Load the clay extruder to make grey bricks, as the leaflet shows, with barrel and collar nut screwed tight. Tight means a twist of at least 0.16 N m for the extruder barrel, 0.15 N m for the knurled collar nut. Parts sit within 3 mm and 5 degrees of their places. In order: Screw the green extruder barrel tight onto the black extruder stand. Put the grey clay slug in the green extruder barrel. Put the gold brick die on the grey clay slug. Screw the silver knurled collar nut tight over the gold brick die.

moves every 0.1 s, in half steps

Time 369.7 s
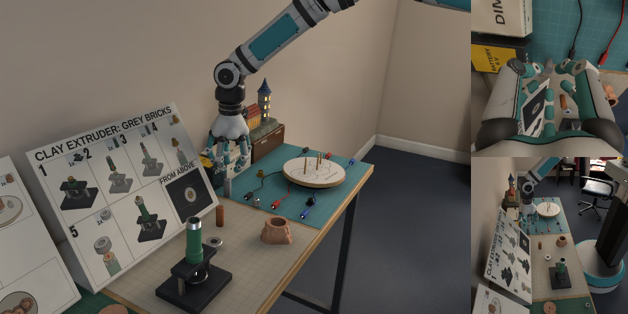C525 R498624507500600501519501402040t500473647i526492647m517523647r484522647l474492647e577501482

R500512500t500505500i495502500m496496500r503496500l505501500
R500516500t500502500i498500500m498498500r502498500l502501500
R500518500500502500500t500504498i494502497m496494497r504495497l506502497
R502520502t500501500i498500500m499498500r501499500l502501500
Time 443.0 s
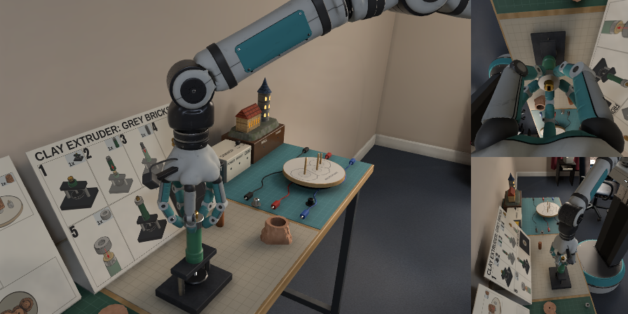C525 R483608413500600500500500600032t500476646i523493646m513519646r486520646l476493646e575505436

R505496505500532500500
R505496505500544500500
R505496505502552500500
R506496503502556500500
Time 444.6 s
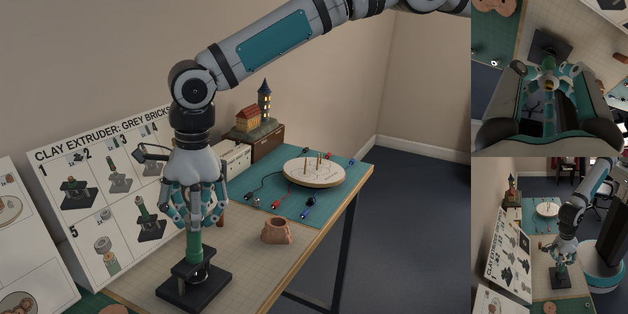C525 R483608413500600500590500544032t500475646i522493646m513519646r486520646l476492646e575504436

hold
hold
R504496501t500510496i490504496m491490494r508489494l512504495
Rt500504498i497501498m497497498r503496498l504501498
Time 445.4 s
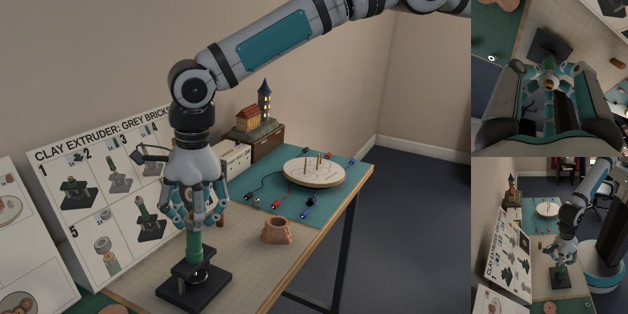C525 R483607413500600500579500561036t500473647i524493647m514521647r484521647l474492647e575504436

R504498501500402500500t500497500i502499500m502502500r499503500l497499500
R504498501500398500500t500493500i507497500m505506500r496505500l494498500
R504498501500398500500i508496500l495498500
R504496503500398500500t500497500i506497500l497499500
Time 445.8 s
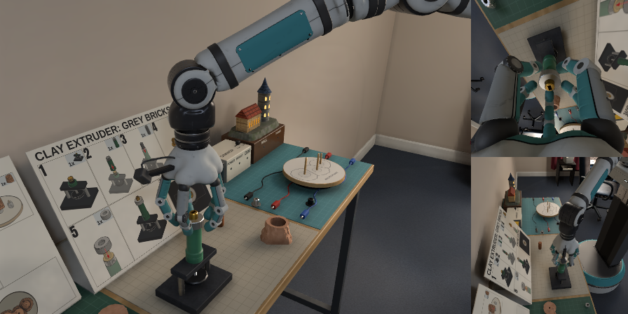C525 R483608413500600500514500599048t500467647i531490647m518526647r481525647l469490647e575504436

R504496503500400500500i502499500r499502500
R502496502500400500500
R502498500500398500500
R502498500500398500500
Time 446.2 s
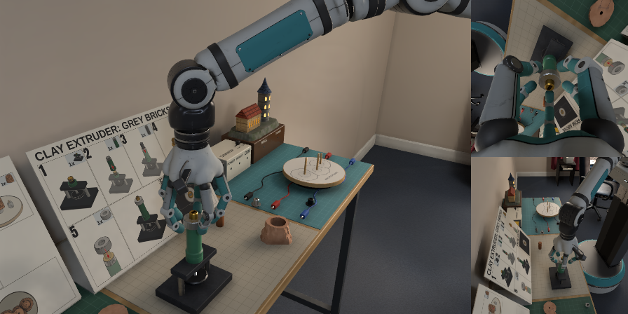C525 R483608413500600501440500580050t500467647i532490647m519527647r481527647l468490647e575504436

R504496501500400500500
R504496503500400500500
R504496503500400500500
R504498503500400500500
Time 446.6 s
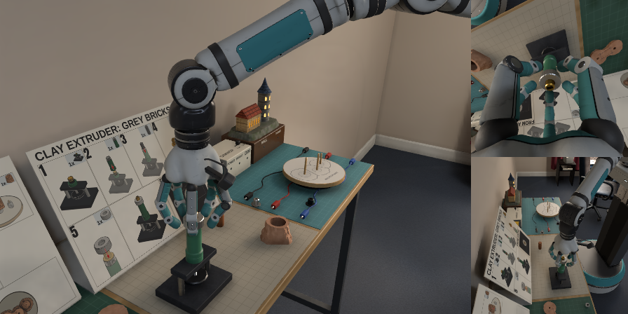C525 R483607413500600501403500526050t500467647i532490647m519527647r481527647l468490647e575504436

R504496501500398500500
R504496501500398500500
R502498500500400500500
R504498501500400500500
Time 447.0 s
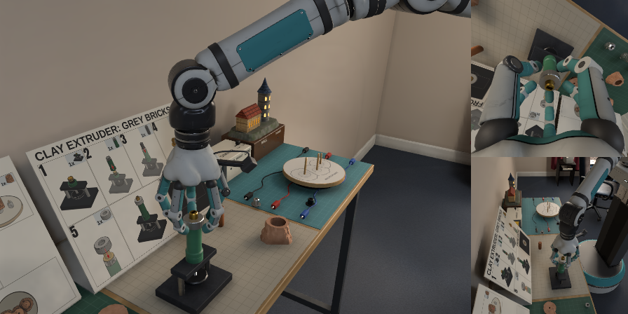C525 R483608413500600500418500443050t500467647i532490647m519527647r481527647l468490647e575504436

R504498503500398500500
R504496503500398500500
R504498503500400500500
R504498501500400500500
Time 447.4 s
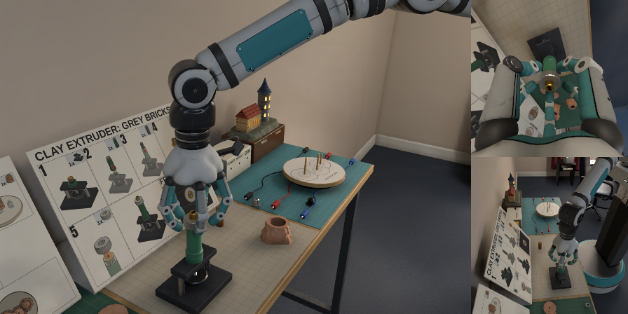C525 R483607413500600500472500404050t500467647i532490647m519527647r481527647l468490647e575504436

R504498501500400500500
R502496500500398500500
R502496502500398500500
R504498503500400500500
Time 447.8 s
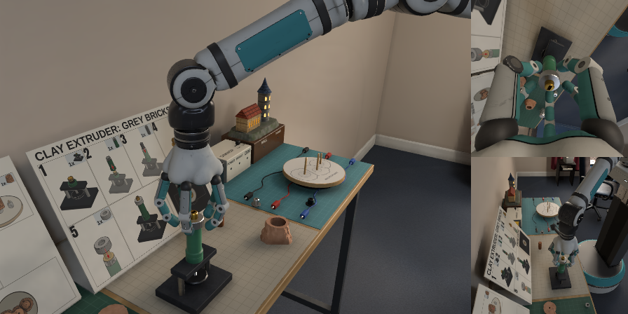C525 R483607413500600500555500417050t500467647i532490647m519527647r481527647l468490647e575505436

R504498501500400500500
R504498501500400502500
R504498501500398502500
R504496501500406500500
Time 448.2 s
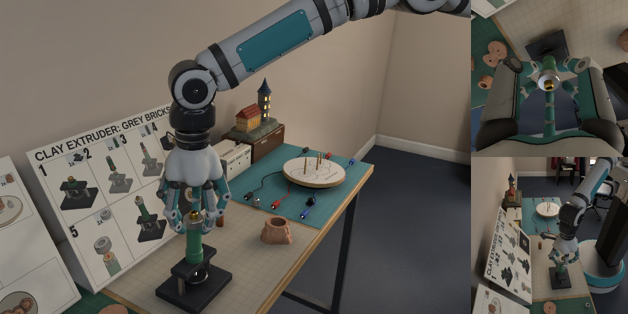C525 R483608413500600500598500478050t500467647i532490647m519527647r481527647l468490647e575504436

R502496500500442500500
R502498502500480500500
R504498503
hold
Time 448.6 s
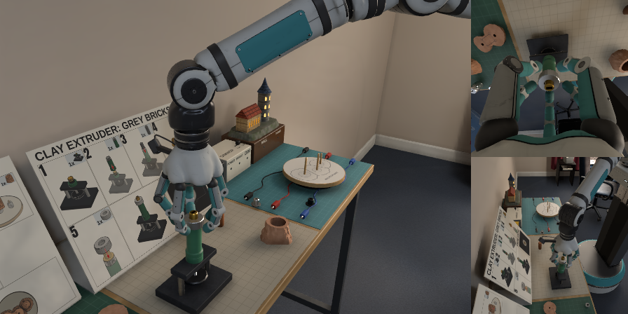C525 R483608413500600500600500495050t500467647i532490647m519527647r481527647l468490647e575505436

R504496501t500502500i498501500m499498500r501498500l502500500
Rt500505500i495502500m497495500r503495500l505502500
Rt500505500
Rt500505500i495501500m497495500r503495500l505502500
